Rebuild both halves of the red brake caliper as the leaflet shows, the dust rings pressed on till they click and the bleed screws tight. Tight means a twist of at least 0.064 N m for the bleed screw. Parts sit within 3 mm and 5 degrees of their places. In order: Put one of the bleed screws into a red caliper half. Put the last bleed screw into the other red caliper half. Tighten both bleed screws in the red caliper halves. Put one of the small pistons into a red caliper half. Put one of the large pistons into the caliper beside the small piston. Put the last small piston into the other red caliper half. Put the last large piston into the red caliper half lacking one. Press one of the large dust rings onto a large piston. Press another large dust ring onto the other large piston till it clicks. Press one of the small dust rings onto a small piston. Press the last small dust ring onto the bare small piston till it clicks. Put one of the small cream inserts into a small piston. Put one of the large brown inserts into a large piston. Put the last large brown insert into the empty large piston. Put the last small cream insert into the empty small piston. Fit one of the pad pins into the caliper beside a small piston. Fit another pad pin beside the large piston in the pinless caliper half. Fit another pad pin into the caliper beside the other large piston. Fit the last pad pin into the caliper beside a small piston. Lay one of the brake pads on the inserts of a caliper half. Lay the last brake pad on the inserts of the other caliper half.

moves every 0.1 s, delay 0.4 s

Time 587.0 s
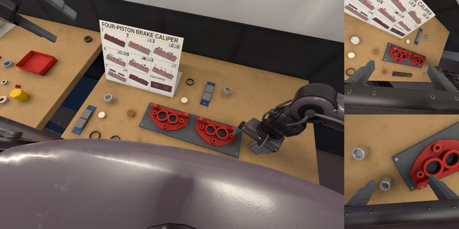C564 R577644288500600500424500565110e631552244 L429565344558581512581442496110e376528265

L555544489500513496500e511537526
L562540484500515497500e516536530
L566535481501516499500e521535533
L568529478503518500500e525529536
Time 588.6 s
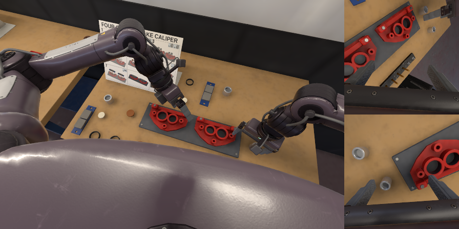C565 R577644287500600500424500565110e630552243 L512623308546582466539447424110e410570312

L493517486512516507500e530479511
L491516490512514507500e527479509
L489514494511513507500e526484506
L488512497510512506500e522484504
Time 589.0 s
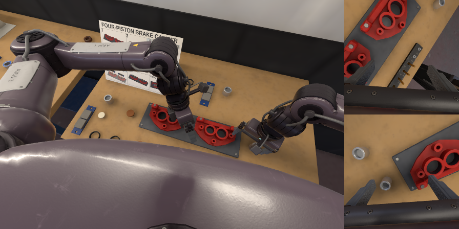C565 R577644287500600500424500565110e630552243 L517630297529591471521464409110e425563320

L488511499509510505500e518484503
L488509501507508505500e515486502
L489507502506507505500e515489501
L490505502506506503500e511491501
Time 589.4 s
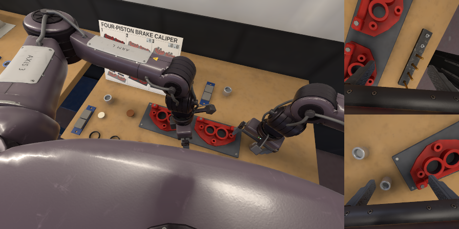C565 R577644288500600500424500565110e630552243 L514638292512598485499485401110e437555324

L492504501504504502500e508494500
L494502501503503502500e506495500
hold
hold
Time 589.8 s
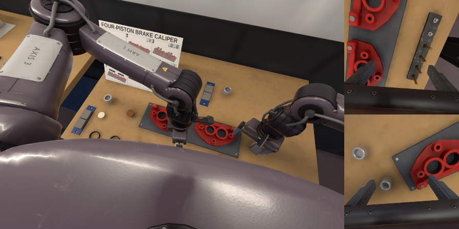C565 R577644288500600500424500565110e630552243 L509642292504600494488495401110e445548325

hold
hold
hold
L498499498
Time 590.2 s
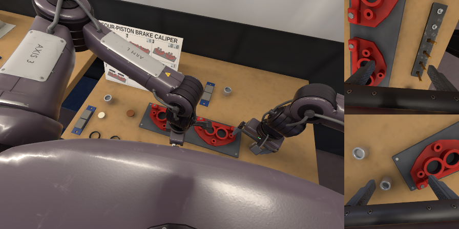C565 R577644288500600500424500565110e630552243 L507644293500600500482500402110e447546325

hold
L498500499
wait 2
B498501497
B491508486
